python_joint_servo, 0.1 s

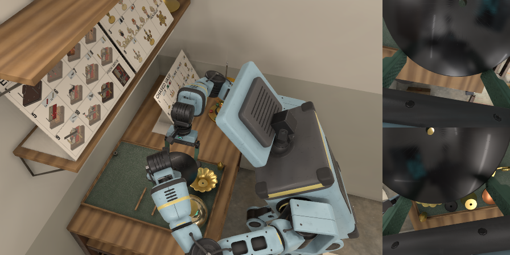R joints 133 26 -78 98 105 -95 -2, 486 -55 258, 4 18 -98, 97 -22 0, 110. L joints 127 27 -72 88 103 -103 -38, 522 100 256, -4 -18 -98, -97 23 0, 110. Torso joints 364. Base. Camera 375 717 1274, 6 -67 -74, -100 -8 -1
right.servo_j([2.326, 0.449, -1.360, 1.706, 1.831, -1.654, -0.028])
right.gripper.move(0.110)
left.servo_j([2.223, 0.475, -1.249, 1.541, 1.805, -1.804, -0.656])
left.gripper.move(0.110)
torso.move(0.364)
base.move(0.000, 0.000, 0.000)

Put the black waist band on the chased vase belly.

right.servo_j([2.322, 0.446, -1.355, 1.710, 1.826, -1.632, -0.019])
left.servo_j([2.219, 0.469, -1.242, 1.545, 1.818, -1.790, -0.649])
left.gripper.move(0.109)
